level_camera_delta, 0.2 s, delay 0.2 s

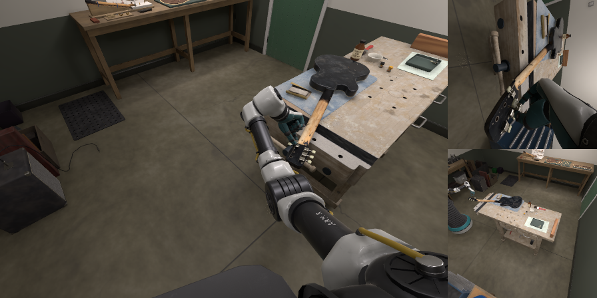R 267 555 543, 47 76 -46, 46 23 86, 7, tips 15 31 124, 16 62 125, 6 45 63, -10 43 56, -22 41 51. Base. Head -18 48. Camera 661, 0 74 67, 100 0 0

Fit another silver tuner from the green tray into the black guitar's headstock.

R499508499501500500493t500507498i501493498m500500500r500500500l500500500 B500500500
